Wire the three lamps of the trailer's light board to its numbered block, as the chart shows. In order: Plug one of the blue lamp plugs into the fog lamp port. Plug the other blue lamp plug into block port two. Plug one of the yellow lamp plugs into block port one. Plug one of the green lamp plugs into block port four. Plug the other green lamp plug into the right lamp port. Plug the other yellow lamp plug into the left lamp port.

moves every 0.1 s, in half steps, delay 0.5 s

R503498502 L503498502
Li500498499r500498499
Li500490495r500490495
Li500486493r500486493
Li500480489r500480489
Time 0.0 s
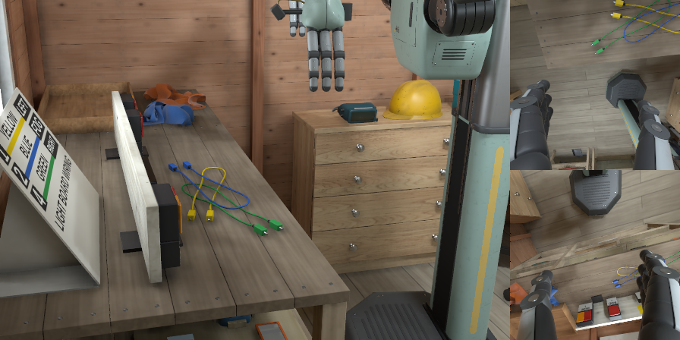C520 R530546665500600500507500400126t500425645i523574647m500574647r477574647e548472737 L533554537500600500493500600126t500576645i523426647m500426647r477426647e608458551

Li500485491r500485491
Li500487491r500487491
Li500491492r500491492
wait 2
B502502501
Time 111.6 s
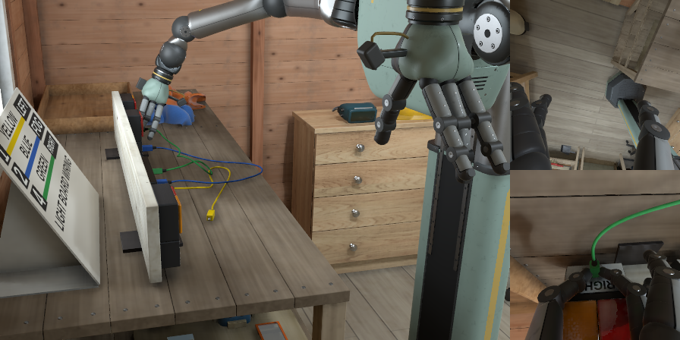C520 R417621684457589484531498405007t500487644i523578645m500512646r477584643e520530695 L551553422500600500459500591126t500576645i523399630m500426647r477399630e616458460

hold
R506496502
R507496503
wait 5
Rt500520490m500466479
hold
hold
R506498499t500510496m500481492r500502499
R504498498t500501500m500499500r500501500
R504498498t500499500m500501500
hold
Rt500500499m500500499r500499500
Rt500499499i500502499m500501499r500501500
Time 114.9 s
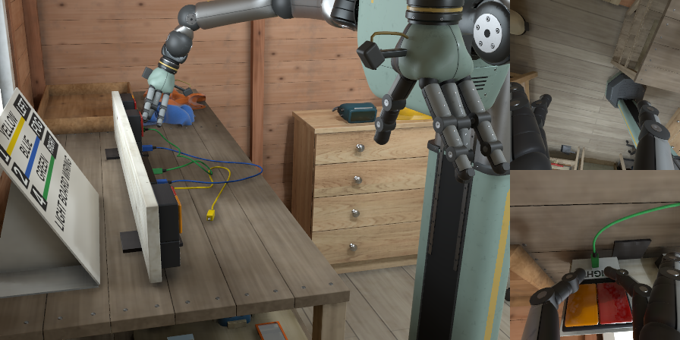C520 R422613686457589484531498405026t500477644i523599633m500521647r477600631e526532698 L551553422500600500459500591126t500576645i523399630m500426647r477399630e616458460

R558476424500478500500i500502498
R554478413499476502500
R552478403499474502500e517508504
R548482405500474500500e503510500
R545484408500474500500
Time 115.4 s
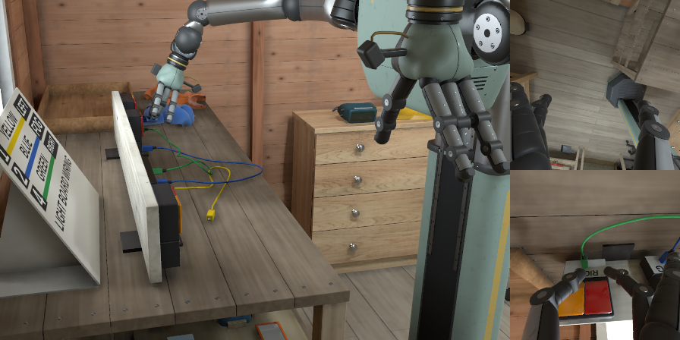C520 R432608679457589483534498406026t500477644i523601630m500521647r477602629e537535702 L551553422500600500459500591126t500576645i523399630m500426647r477399630e616458460

R543490411498474499500
R541494410497474500500
R537496409499474502500
R535498405499472502500
R535500405499472502500
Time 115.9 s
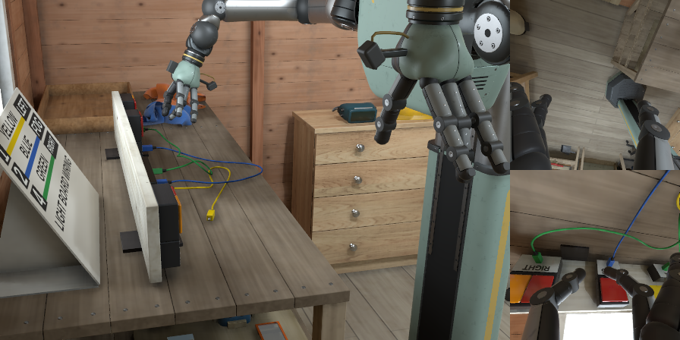C520 R446603654461588474555499416026t500477644i523603629m500521647r477602629e541537703 L551553422500600500459500591126t500576645i523399630m500426647r477399630e616458460

R536502403497474500500
R533504404498474499500
R531506404500474500500
R530508401499474502500
R532510403499474502500
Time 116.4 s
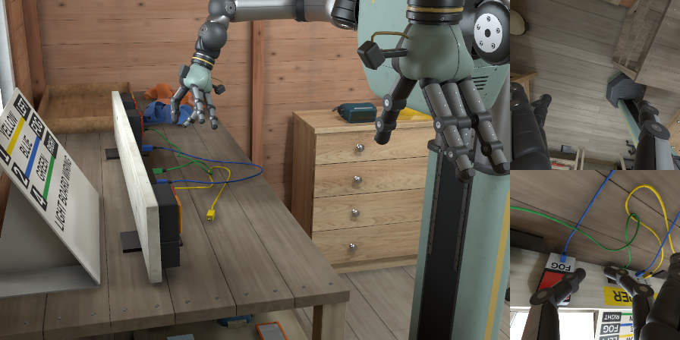C520 R456602629468588464574499432026t500477644i523603629m500521647r477602629e535533702 L551553422500600500459500591126t500576645i523399630m500426647r477399630e616458460

R533516404499474502500e430480457
R532520405497474500500e426478451 Le498498496
R532520405497474500500e423478439
R529522406499476502500
R529526403499476502500
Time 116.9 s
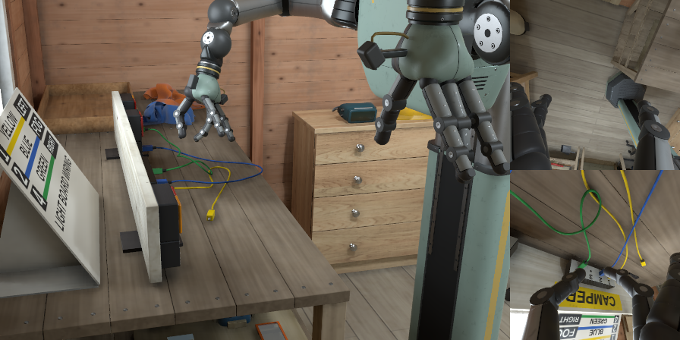C520 R465605603477587457588499452026t500477644i523603629m500521647r477602629e518529695 L551553422500600500459500591126t500576645i523399630m500426647r477399630e616458460

R527530406497476500500
R522534418497478500500
R519536431499482502500e449506429
R517536444499490502500
R514532457
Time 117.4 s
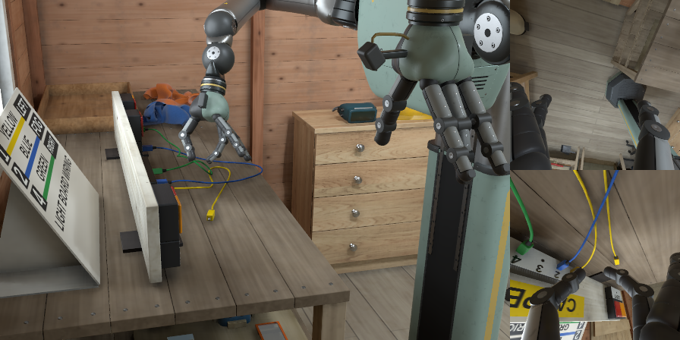C520 R473611576487587452597500474026t500477644i523603629m500521647r477602629e498524677 L551553422500600500459500591126t500576645i523399630m500426647r477399630e617458460

R508526473500498500500
R504520483
R501510493
hold
hold
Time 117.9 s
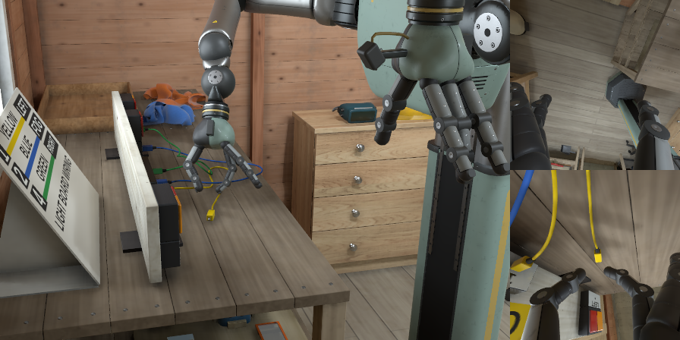C520 R479621557495587450599500489026t500477644i523603629m500521647r477602629e486527660 L551554421500600500459500591126t500576645i523399630m500426647r477399630e617458460

R503500502
hold
R502500501
R497502500
R497506500
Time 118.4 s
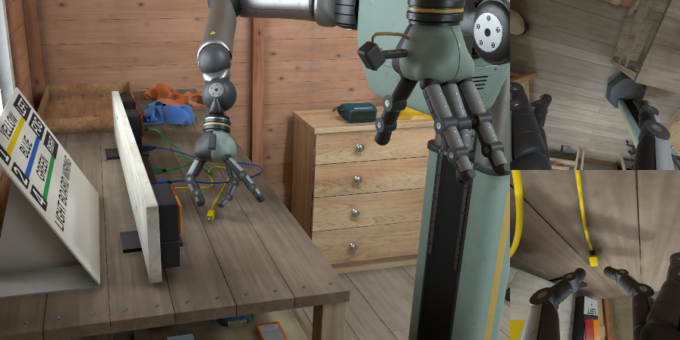C520 R479624553495587450599500490026t500477644i523603629m500521647r477602629e484528657 L551553422500600500459500591126t500576645i523399630m500426647r477399630e617458460

R499508502
R499510504
R499510504
R498510503499498502500
R498510503
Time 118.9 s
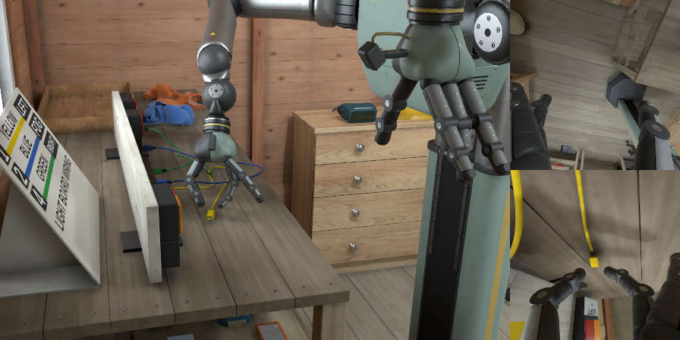C520 R479625553495587450599500490026t500477644i523603629m500521647r477602629e484529656 L551553421500600500459500591126t500576645i523399630m500426647r477399630e617458460

R500510503
R502510501
R502508501
R502504501
R502502501
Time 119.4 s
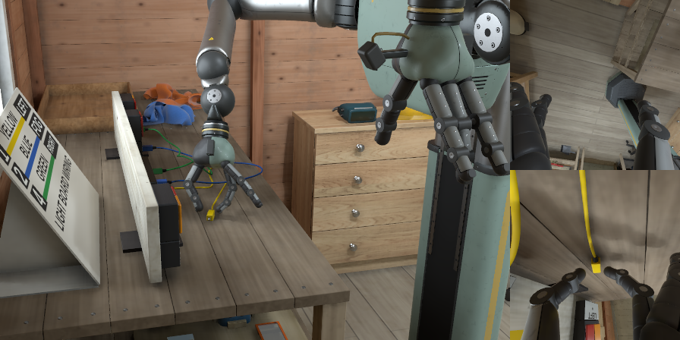C520 R478628554495586450600500491026t500477644i523603629m500521647r477602629e484530657 L551553422500600500459500591126t500576645i523399630m500426647r477399630e617458460

hold
hold
Rt500502500m500497500
Rt500504500m500495500
hold
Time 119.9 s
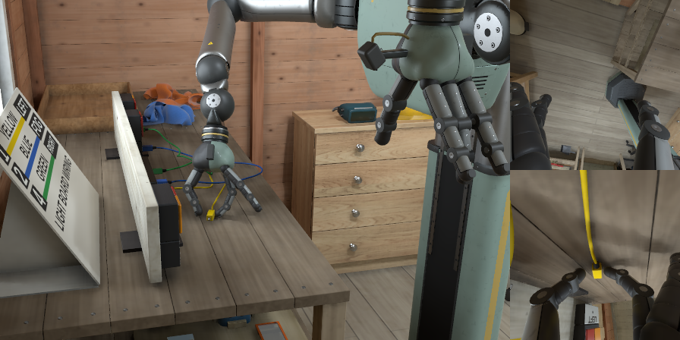C520 R478630553495586450600501491026t500477644i523603629m500521647r477602629e484532656 L551553422500600500459500591126t500576645i523399630m500426647r477399630e617458460

Rt500504500m500495500
Rt500504500m500495500
Rm500495500
Rt500504500m500495500
Rt500504501m500495500
Rm500495500
Rt500503499i500499501m500493497r500500501
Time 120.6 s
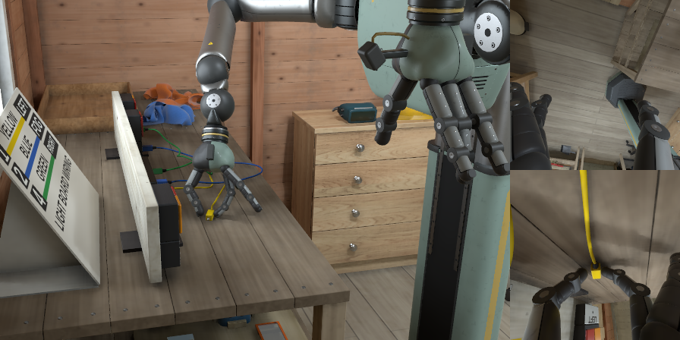C520 R478630554495586450600501491017t500481644i523603629m500515647r477602629e484532656 L551553422500600500459500591126t500576645i523399630m500426647r477399630e617458460

Rt500511495i500495504m500481490r500496504
Rt500519490i500494505m500470482r500494505
Rt500522489i500494505m500469481r500492506
Rt500522489i500494505m500468481r500493505
Ri500494505r500493505
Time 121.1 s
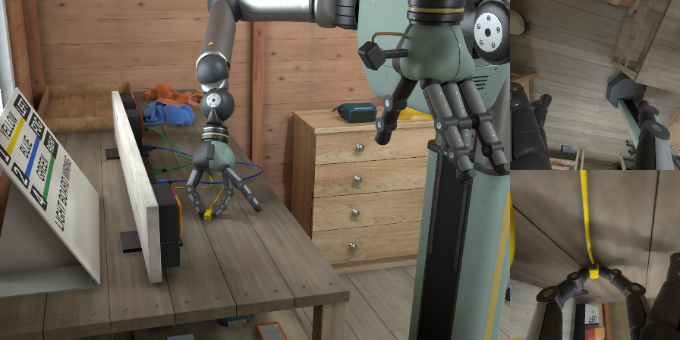C520 R478630554495586450600501491011t500483646i523603629m500512647r477603629e484531656 L551553422500600500459500591126t500576645i523399630m500426647r477399630e617458460

Rt500520491i500493505m500470483r500493504
Rt500514495i500493504m500479490r500493504
Rt500514494i500493504r500493504
R499500502500500500500t500516493i500493504m500475487r500493504
R499500502t500518491i500493504m500472484r500494503
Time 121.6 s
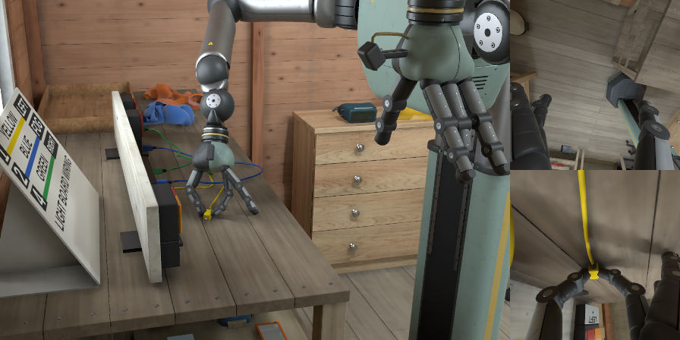C520 R478630554495586450600501491007t500485644i523595636m500510646r477593636e484532656 L551553422500600500459500591126t500576645i523399630m500426647r477399630e617458460

Rt500520490i500493504m500469482r500494503
R500496500t500521490i500493504m500468481r500495503
R501486496
R503476487499502502500t500521490i500493504
R507468478499506502500t500519491i500493503m500470483
